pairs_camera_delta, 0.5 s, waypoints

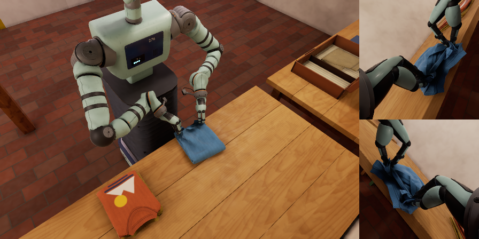R -2 57 1102, 33 77 55, 71 18 -68, 0, tips 11 29 105, 18 38 104, 3 39 106. L 102 10 1139, 5 89 45, -12 -44 89, 0, tips 13 -28 104, 18 -41 105, 4 -42 106. Base. Camera 1713, 0 -62 -78

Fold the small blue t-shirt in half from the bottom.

R: position x=-1 y=+1 z=+0 rotation rx=+0.0 ry=-0.1 rz=+0.0 grip=+1 thumb thumb_x=+6 thumb_y=+34 thumb_z=-17 index index_x=-3 index_y=-20 index_z=-12 middle middle_x=+2 middle_y=-11 middle_z=-7 | L: position x=+0 y=+0 z=+0 grip=-1 thumb thumb_x=+5 thumb_y=-33 thumb_z=-16 index index_x=-3 index_y=+21 index_z=-12 middle middle_x=+1 middle_y=+14 middle_z=-7 | base forward=-1 left=+0 turn_left=+0.0
